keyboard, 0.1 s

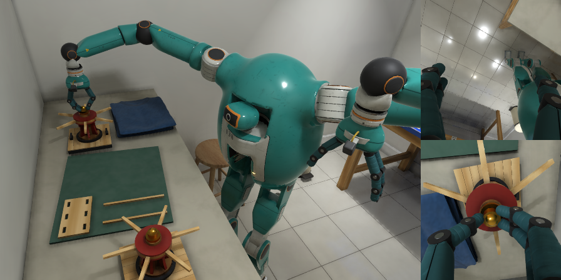R -519 618 1110, 0 100 -2, -97 0 -23, 17, tips 0 -18 145, 12 15 146, -12 17 147. L 316 426 493, 0 100 0, -74 0 67, 126, tips 0 75 145, 12 -74 147, -12 -74 147. Base. Camera 792, 2 57 82, 100 -4 0

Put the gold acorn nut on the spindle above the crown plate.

R> f1 x15
